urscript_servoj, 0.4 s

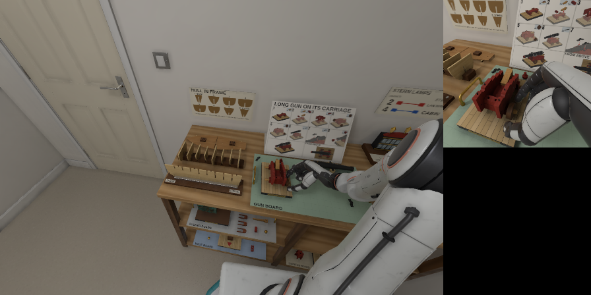R joints 35 23 124 64 55 -102, 551 -85 842, 2 57 -82, 100 -1 2, 30, tips 21 31 177, 21 102 178, 9 62 105, -14 59 92, -31 56 84. Torso joints 467. Base. Camera 23 166 1538, 71 9 -70, 13 -99 0
servoj([0.6114, 0.4040, 2.1645, 1.1163, 0.9658, -1.7860])
rq_move(200)
set_thumb([0.021, 0.031, 0.177])
set_index([0.021, 0.102, 0.178])
set_middle([0.009, 0.062, 0.105])
set_ring([-0.014, 0.059, 0.092])
set_little([-0.031, 0.056, 0.084])
set_torso([0.467])
set_base([0.000, 0.000, 0.0000])

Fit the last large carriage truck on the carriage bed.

servoj([0.6917, 0.3002, 2.2303, 1.1825, 0.9717, -1.6052])
set_thumb([0.022, 0.032, 0.177])
set_ring([-0.014, 0.057, 0.094])
set_little([-0.030, 0.056, 0.084])
